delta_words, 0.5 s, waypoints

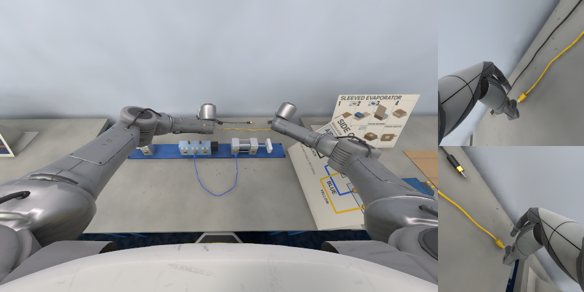R 399 667 668, 42 91 0, -1 0 100, 14, tips 16 29 122, 18 72 124, 7 47 80, -11 44 71. L -122 667 664, -42 91 0, -1 0 -100, 13, tips 16 -30 122, 18 -72 124, 7 -47 80, -11 -44 71. Base. Head 0 53. Camera 713, 0 80 59, 100 0 0

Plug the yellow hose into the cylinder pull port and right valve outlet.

R down 42 away 1 cw 1 close 1t500500500i500500500m500500499r500500499 L down 41 away 1 ccw 1 open 1t500500500i499500500m500500500r500500500 B500500500
